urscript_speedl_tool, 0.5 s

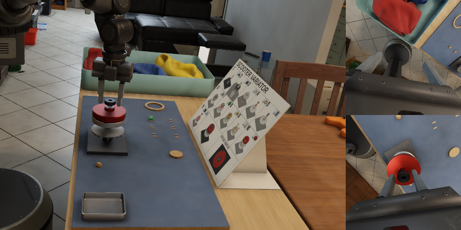R -125 465 1116, -1 100 0, 100 1 -7, 45. L -319 299 1624, 0 100 0, 52 0 -85, 110. Base. Camera 623, 5 40 92, 99 -13 0

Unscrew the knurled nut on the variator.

speedl(in_tool([-0.001, 0.002, -0.001, 0.01, 0.00, 1.18]), a=5) # right
rq_move(150) # right
speedl(in_tool([0.000, 0.000, 0.000, 0.00, 0.00, 0.00]), a=5) # left
rq_move(0) # left
set_base([0.000, 0.000, 0.000])
